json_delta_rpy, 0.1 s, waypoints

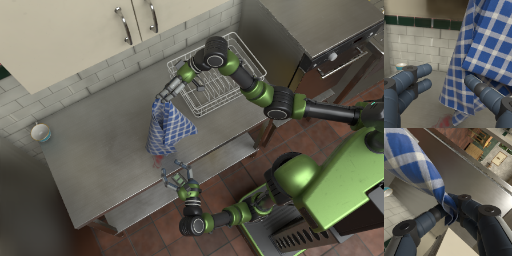R 531 432 1436, -13 93 -35, -70 17 70, 0, tips 0 -5 146, 12 4 146, -12 6 148. L 377 508 1174, 99 13 5, 13 -99 0, 44, tips 0 31 145, 12 -30 147, -12 -30 146. Camera 12 596 2360, 36 -19 -91, -51 -86 -3

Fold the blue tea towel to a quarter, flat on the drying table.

{"right": {"position": {"x": 2.7, "y": -1.1, "z": 1.2}, "rotation": {"roll": 2.7, "pitch": -5.3, "yaw": 3.4}, "grip": 0.01, "thumb": {"thumb_x": 0.0, "thumb_y": 22.6, "thumb_z": -12.7}, "index": {"index_x": 0.0, "index_y": -15.5, "index_z": -7.7}, "middle": {"middle_x": 0.0, "middle_y": -19.9, "middle_z": -9.9}}, "left": {"position": {"x": -2.4, "y": -10.6, "z": 1.3}, "rotation": {"roll": -0.2, "pitch": 0.1, "yaw": -1.9}, "thumb": {"thumb_x": 0.0, "thumb_y": 0.1, "thumb_z": 0.0}, "index": {"index_x": 0.0, "index_y": -0.1, "index_z": -0.1}, "middle": {"middle_x": 0.0, "middle_y": -0.1, "middle_z": -0.1}}}
